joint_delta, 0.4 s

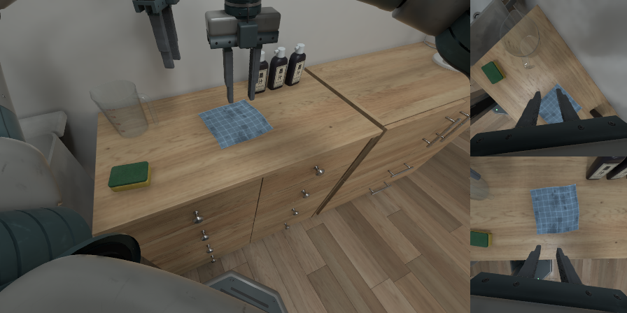R joints 109 -7 -83 79 -72 98 -127, 512 177 187, 0 0 -100, 58 -81 0, 40. L joints 123 57 -101 98 110 -104 -34, 557 394 217, 0 0 -100, 97 25 0, 40. Torso joints 555. Camera 126 32 455, 59 24 -77, 38 -92 0

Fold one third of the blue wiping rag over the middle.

R473476493502475483424500 L460474504507482541328500
